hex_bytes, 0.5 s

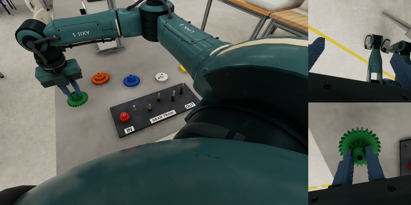R -290 370 334, 0 100 0, 90 1 43, 21. L -490 137 -97, 0 100 0, 67 0 74, 110. Base. Head -48 52. Camera 475, 0 78 62, 100 0 0

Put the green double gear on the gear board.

679B2B72D7E57F97E3DAB800800800800800800000800800800800800
